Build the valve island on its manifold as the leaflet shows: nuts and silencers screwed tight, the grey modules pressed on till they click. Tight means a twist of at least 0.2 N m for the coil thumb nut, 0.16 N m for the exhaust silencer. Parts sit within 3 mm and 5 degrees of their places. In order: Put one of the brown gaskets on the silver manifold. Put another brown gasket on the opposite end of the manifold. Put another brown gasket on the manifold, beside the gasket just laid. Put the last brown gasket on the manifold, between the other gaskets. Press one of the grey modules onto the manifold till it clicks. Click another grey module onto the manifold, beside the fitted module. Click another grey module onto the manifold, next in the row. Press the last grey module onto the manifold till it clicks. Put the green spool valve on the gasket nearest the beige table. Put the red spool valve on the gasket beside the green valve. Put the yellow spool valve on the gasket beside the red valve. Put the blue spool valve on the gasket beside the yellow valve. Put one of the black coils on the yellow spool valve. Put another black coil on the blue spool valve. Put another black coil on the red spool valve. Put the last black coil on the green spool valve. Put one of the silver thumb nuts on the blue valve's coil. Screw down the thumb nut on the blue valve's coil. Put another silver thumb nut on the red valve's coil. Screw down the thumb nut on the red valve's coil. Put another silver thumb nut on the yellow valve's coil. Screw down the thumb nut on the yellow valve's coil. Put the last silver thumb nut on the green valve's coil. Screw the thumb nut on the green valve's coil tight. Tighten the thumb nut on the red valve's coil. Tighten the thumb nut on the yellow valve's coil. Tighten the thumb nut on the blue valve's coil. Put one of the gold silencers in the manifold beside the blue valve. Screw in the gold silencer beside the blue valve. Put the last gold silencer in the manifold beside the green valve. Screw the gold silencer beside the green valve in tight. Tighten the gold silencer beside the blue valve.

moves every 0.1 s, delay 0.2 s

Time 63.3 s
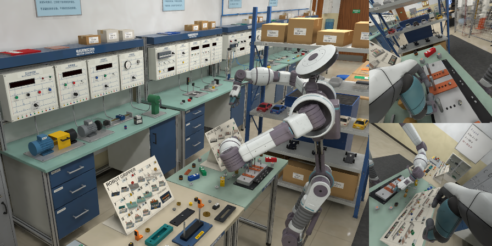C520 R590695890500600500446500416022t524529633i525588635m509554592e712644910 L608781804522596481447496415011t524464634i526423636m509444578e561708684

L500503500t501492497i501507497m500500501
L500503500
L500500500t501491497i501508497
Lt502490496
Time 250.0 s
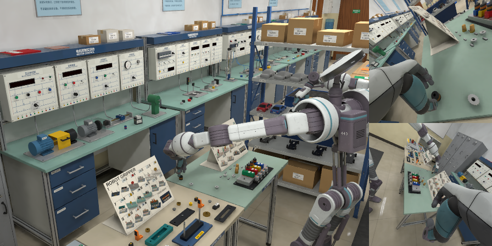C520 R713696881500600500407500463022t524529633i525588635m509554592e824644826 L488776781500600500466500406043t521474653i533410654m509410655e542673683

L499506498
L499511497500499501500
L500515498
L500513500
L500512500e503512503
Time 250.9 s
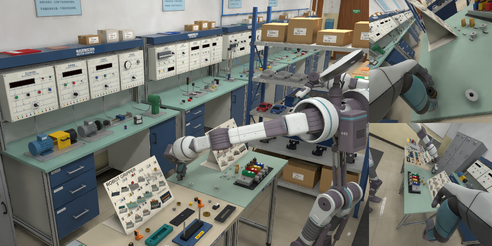C520 R713696881500600500407500463022t524529633i525588635m509554592e824644826 L487784780500600500466500406043t521474653i533410654m509410655e543678685

Lt500497500i500503500m500504500
Lt500495500i500505500m500506500
Lm500506500
Lt500496500i500505500m500506500
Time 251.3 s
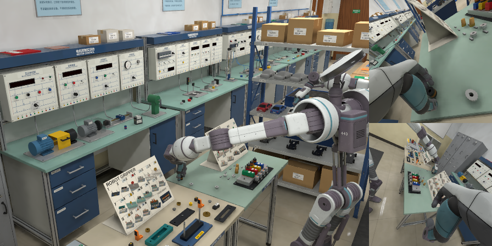C520 R713696881500600500407500463022t524529633i525588635m509554592e824644826 L487784780500600500466500406040t521472653i533412655m509412655e543679685

Lt500497500i500505500m500506500
Lt500497500i500505500m500506500
Lt500497500i500505500m500506500
Lt500496500i500505500m500506500
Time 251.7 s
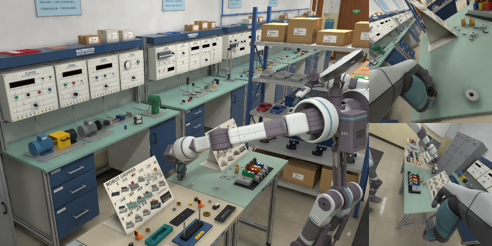C520 R713696881500600500407500463022t524529633i525588635m509554592e824644826 L487784780500600500466500406026t522467653i533419655m509421655e543679685

Lt500496500i500505500m500506499
Lt500501500i500502500m500503499
Lt500494499i500502499m499503499
Lt501487497i499505498m499505498
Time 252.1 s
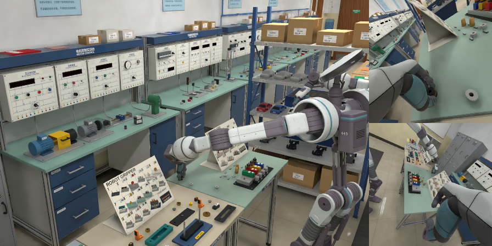C520 R713696881500600500407500463022t524529633i525588635m509554592e824644826 L487784780500600500466500406020t522466653i533423655m509427655e543679685

Lt502481495i499507498m499507497
Lt501484495i499508497
Lt501483495i499510497m500508497
L505496500500502500500t501484496i498511497
L514487500500506500500
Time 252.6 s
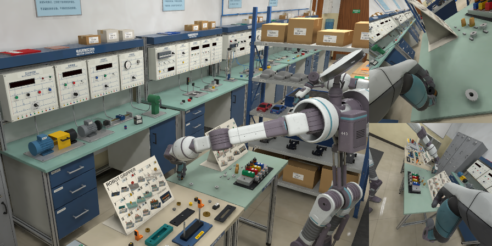C520 R713696881500600500407500463022t524529633i525588635m509554592e824644826 L487784780500600500466500406016t522462653i534423655m508428654e543679685

L529479500500510499500
L544475501500515499500
L556476500500519499500e496480477
L562477500500521499500e497481480
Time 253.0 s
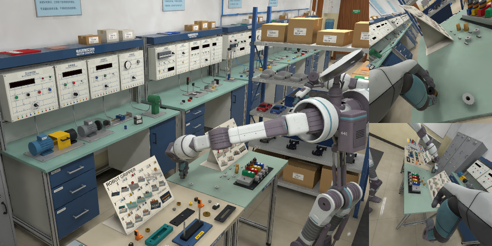C520 R713696881500600500407500463022t524529633i525588635m509554592e824644826 L493779780500600500459500409016t522463653i534424655m509429654e542675680

L564477501500521499500e498484484
L565477501500521499500e498487489
L565477501500521498500e499489492
L566478500499522498500e499491497
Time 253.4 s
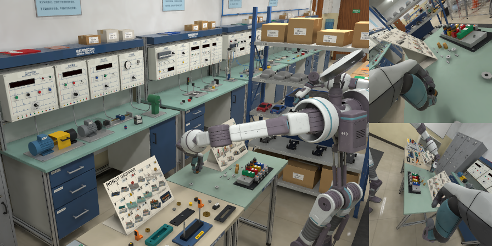C520 R713695881500600500407500463022t524529633i525588635m509554592e824644826 L521768780499600501433499426016t522463653i534424655m509429654e541666670

L565477501499521498500e499491500
L565478501499521498500e499493504
L566479501500521498500e499495507
L567481501500520499500e499496511
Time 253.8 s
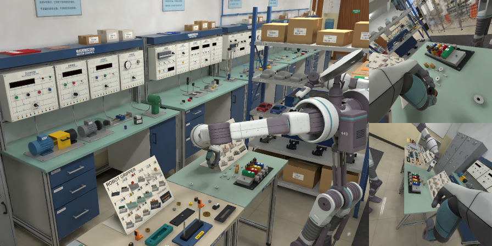C520 R713696881500600500407500463022t524529633i525588635m509554592e824644826 L548759780499600500414499449016t522463653i534424655m509429654e540662668

L566487501499517499500m500506497e499497514
L564492501499514499500e499500516
L557497501499510498500e499502516
L548502500500506498500e500503514
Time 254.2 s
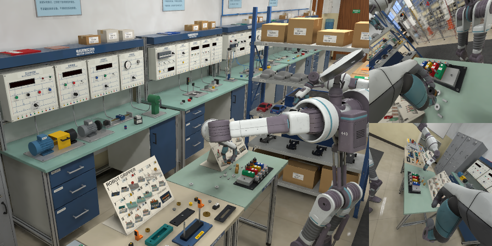C520 R713696881500600500407500463022t524529633i525588635m509554592e824644826 L572753779499600501404499472016t522463653i534424655m509429654e540661671

L538505500500503499500
L528506500500502499500
L517505500
L507502500
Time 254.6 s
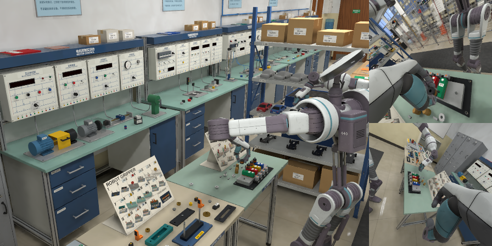C520 R713695881500600500407500463022t524529633i525588635m509554592e824644826 L594754780499600500402499482016t522463653i534424655m509429654e540662678

hold
hold
L500500500
hold
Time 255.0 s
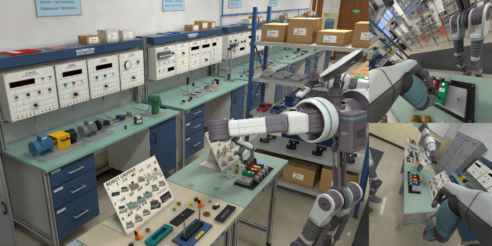C520 R713696881500600500407500463022t524529633i525588635m509554592e824644826 L597755779500600500402500483016t522463653i534424655m509429654e540663679

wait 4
L500501501
L499502503500500499500
L499504503t501483495m499505498
L499505502
L500506500
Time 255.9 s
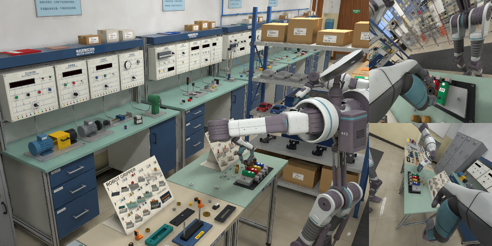C520 R713696881500600500407500463022t524529633i525588635m509554592e824644826 L597755780501600500402501483016t522463653i534424655m509429654e540663679

L500505499
L500503499
L500502500
L500503500
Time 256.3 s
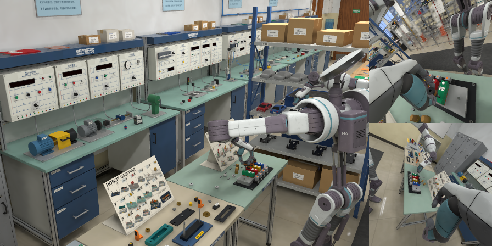C520 R713696881500600500407500463022t524529633i525588635m509554592e824644826 L597757780501600500402501483016t521462653i534423655m509429654e540664680

L500503500
L500500500
hold
hold
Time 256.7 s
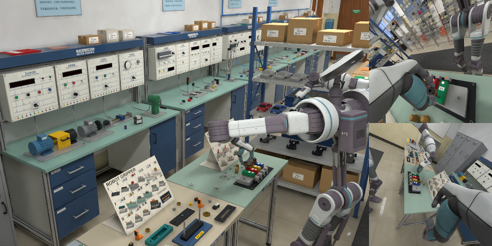C520 R713696881500600500407500463022t524529633i525588635m509554592e824644826 L597758780501600500402501482016t521462653i534424655m509429654e540664680

R500499500
hold
hold
hold
L500501500
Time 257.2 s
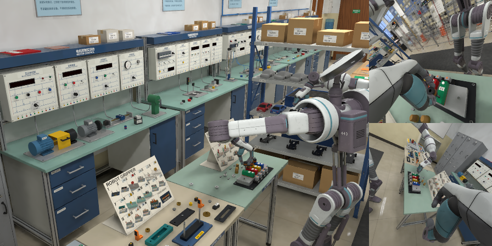C520 R713696881500600500407500463022t524529633i525588635m509554592e824644826 L597757780501600500402501483016t521462653i534423655m509429654e540664680

L500502500i498512496
L500503500
L500504500
L500505500
L500500500
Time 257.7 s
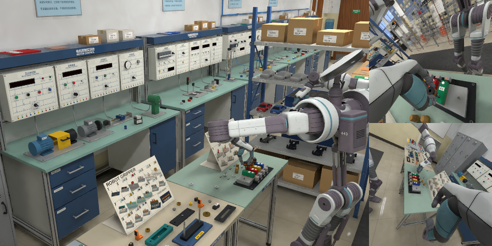C520 R713696881500600500407500463022t524529633i525588635m509554592e824644826 L597758780501600500402501482016t521462653i534424655m509429654e540664680

hold
hold
hold
hold
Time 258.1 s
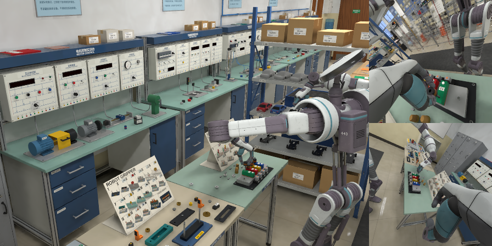C520 R713696881500600500407500463022t524529633i525588635m509554592e824644826 L597758781501600500402501483016t521463653i534424655m509429654e540665680

hold
L500498500t502486496i498510497m500503499
L500496500t502489497i498509497m500502499
L499494500
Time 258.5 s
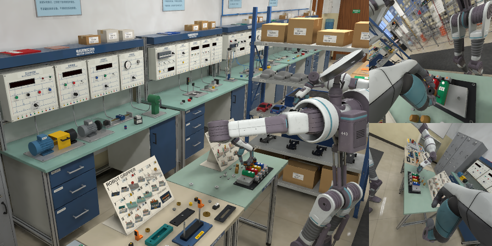C520 R713695881500600500407500463022t524529633i525588635m509554592e824644826 L597758780501600500402501483016t521463653i534424655m509429654e540665680

L500494500
L500496500i499509497
hold
hold
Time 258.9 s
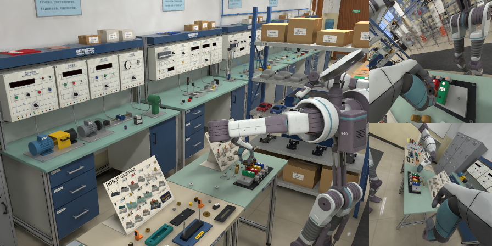C520 R713695881500600500407500463022t524529633i525588635m509554592e824644826 L597756780501600500402501483017t521463653i533424655m509428654e540664679

hold
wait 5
L500501500500500499500
L500502499502500498500
L500503498
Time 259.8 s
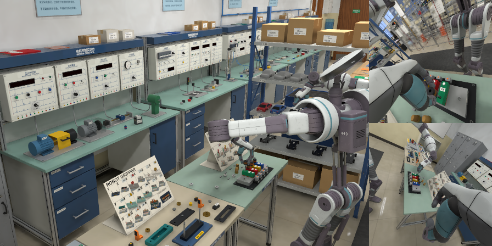C520 R713696881500600500407500463022t524529633i525588635m509554592e824644826 L597755780501600500402501483017t521463653i534424655m509428654e540664679

L500505498501500499500
L500505500
L500504500
L501502501
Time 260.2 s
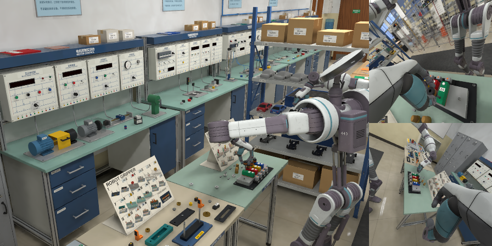C520 R713695881500600500407500463022t524529633i525588635m509554592e824644826 L597756780503600502402504483017t521463653i534424655m509428654e540665678

L501502500
L500503500
L499503500
L499503500
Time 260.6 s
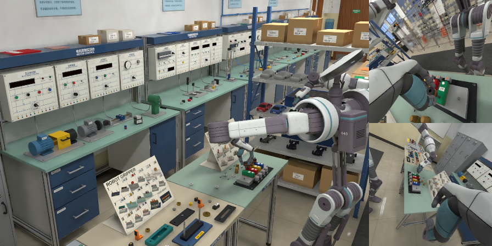C520 R713696881500600500407500463022t524529633i525588635m509554592e824644826 L597758780504600502402504483017t521463653i534424655m509428654e540666678

L500504500
L500506500t503487497i498510497
L499507500t503488497i498509497
L499506500
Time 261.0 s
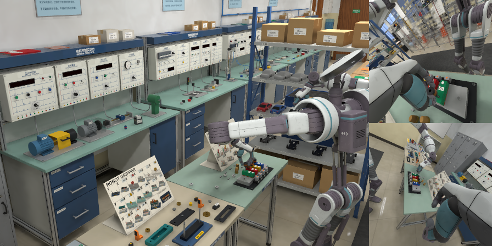C520 R713696881500600500407500463022t524529633i525588635m509554592e824644826 L597759780504600502402504483017t521463653i534424655m509428654e540666678

L500506499
L500506499i498510497
L500506499
L499506500
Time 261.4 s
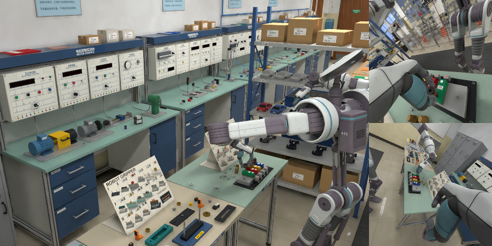C520 R713696881500600500407500463022t524529633i525588635m509554592e824644826 L597762780504600502402504483017t522463653i534423655m509428654e541667679

L499506500
L500506500e500499502
L500506499t502486496i498512496m500504499
L500506500t502484496m500505499
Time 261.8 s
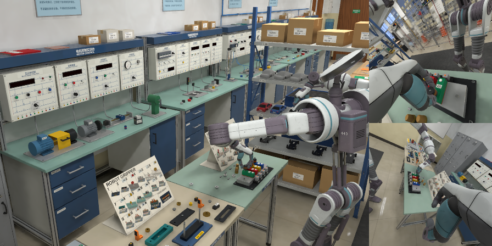C520 R713696881500600500407500463022t524529633i525588635m509554592e824644826 L597764780504600502402504483017t522462653i533423655m509428654e541669679

L500506499t501489497i499510497m500503499
L500505500t502487497i499511497
L499503500t502489497i498510497
L500503499i498510497
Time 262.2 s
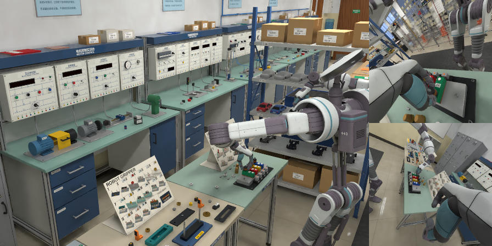C520 R713696881500600500407500463022t524529633i525588635m509554592e824644826 L597767780504600502402504483016t522462653i533423655m509428655e541669680

L500502499
L499503500t502487497i498511497
L500500500t502484496i498512496m500504499
hold
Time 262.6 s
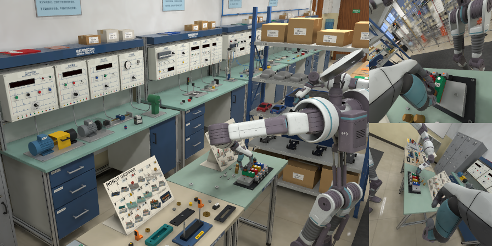C520 R713696881500600500407500463022t524529633i525588635m509554592e824644826 L597768780504600502402504483016t522463653i533423655m509428655e541669680

Lm500505498
hold
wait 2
Lt501490497i499508497m500503499
Lt500498500i500502500m500501500
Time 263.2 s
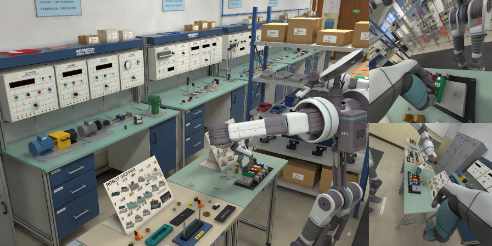C520 R713696881500600500407500463022t524529633i525588635m509554592e824644826 L597767780504600502402504483016t522462653i533423655m509429655e541669680

L499500500t500501500i500499500m500499500
hold
Li499499500m500499500
Lt500501500m500499500
Lt500504500i500497500m500496500
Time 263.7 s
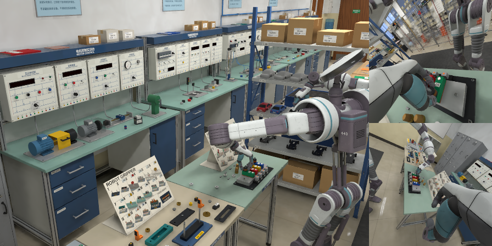C520 R713696881500600500407500463022t524529633i525588635m509554592e824644826 L597767780504600502402504483019t521464653i534421655m509427655e541669680

Lt500508500i500493499m500489499
Lt500506500m500486499
L500500500t500502500i500497500m500487499
Lt500499500m500492500
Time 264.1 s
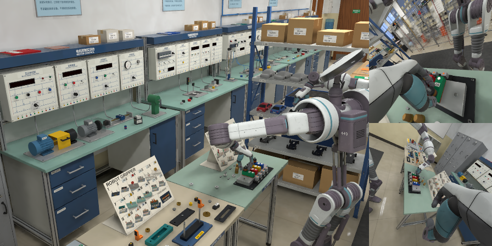C520 R713696881500600500407500463022t524529633i525588635m509554592e824644826 L597768780504600502402504483031t521469653i533416655m509420654e541669680

Lt500498500m500500501
Lm500504501
L500498500m500505500
L500495500
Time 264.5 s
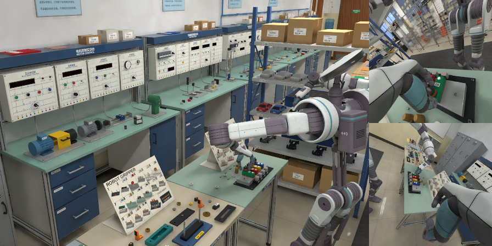C520 R713696881500600500407500463022t524529633i525588635m509554592e824644826 L597768780504600502402504483036t521469653i533415655m509411654e541669680

L500491500
L499487501
L495481502
L492477504
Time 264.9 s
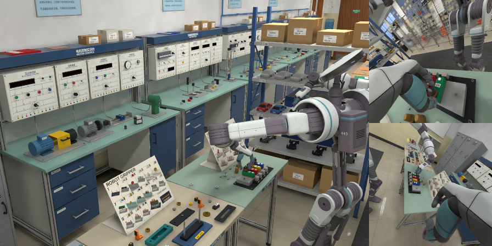C520 R713696881500600500407500463022t524529633i525588635m509554592e824644826 L597766780504600502402504482034t521469653i533415655m509415654e541669680

L490479504
L491486504499500501500
L494493502
hold
